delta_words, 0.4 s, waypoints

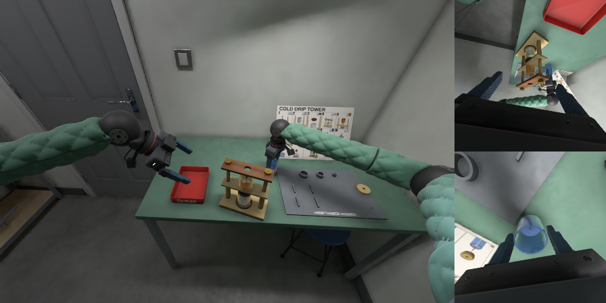R 233 622 653, 0 100 0, -68 0 -73, 66. L -128 386 399, 64 75 17, -9 -15 99, 109. Base. Camera 690, 0 64 77, 100 0 0

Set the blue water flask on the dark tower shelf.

R left 1 close 13 L right 0 B500500500
